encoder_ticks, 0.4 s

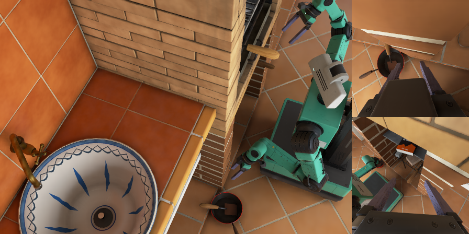R joints -35 81 91 109 -57 107 -4, 295 -275 637, 46 46 -76, 59 -80 -13, 80. L joints -32 12 -11 131 -21 -81 33, 332 294 177, 36 33 -87, 33 -92 -21, 52. Torso joints 148. Camera 168 1006 2136, 26 -40 -88, -91 -41 -8
1655,2974,3085,3283,1402,3269,2000,80,1679,2184,1926,3534,1813,1128,2428,52,148

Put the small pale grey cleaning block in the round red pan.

1655,2974,3085,3283,1402,3268,2000,80,1835,2096,1765,3523,1740,944,2445,74,148
